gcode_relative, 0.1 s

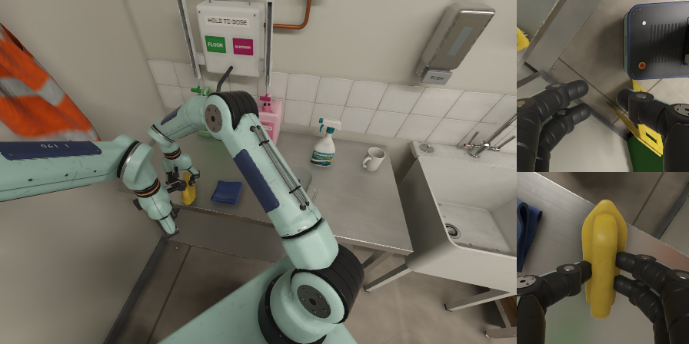R 688 -77 82, 0 0 -100, 36 93 0, 21, tips 0 -22 176, 15 21 178, -15 22 177. L 439 20 222, 0 0 -100, -100 0 0, 31, tips 0 27 176, 15 -26 178, -15 -26 178. Camera 36 -42 816, 55 -35 -76, -54 -84 0

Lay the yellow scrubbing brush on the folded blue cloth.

T1 G91 G1 X-1.7 Y-2.6 Z7.5 A0.0 B0.1 C-0.5 S6.4
T2 G91 G1 X0.0 Y0.0 Z0.0 A0.0 B0.0 C0.0 S30.4
